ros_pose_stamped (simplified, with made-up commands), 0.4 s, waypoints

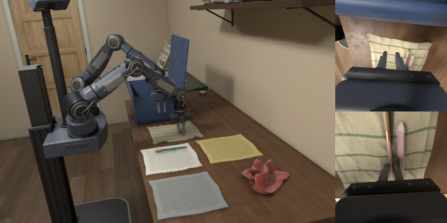R 598 -70 16, 0 0 -100, 100 1 0, 16. L 517 69 113, 0 0 -100, 100 0 0, 23. Base. Camera 247 -1635 711, 17 93 -33, 98 -20 -8
right_pose: {position: {x: 0.5979, y: -0.0703, z: 0.0159}, orientation: {x: -0.705, y: -0.709, z: 0.001, w: 0.001}}
right_gripper: {position: 0.0162}
left_pose: {position: {x: 0.5170, y: 0.0688, z: 0.1126}, orientation: {x: -0.707, y: -0.707, z: 0.002, w: 0.000}}
left_gripper: {position: 0.0230}
base: {forward: 0.0000, left: 0.0000, turn_left: 0.000}

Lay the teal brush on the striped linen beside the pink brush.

right_pose: {position: {x: 0.5980, y: -0.0731, z: 0.0420}, orientation: {x: -0.714, y: -0.700, z: 0.002, w: 0.002}}
left_pose: {position: {x: 0.5169, y: 0.0687, z: 0.1126}, orientation: {x: -0.707, y: -0.707, z: 0.002, w: 0.000}}
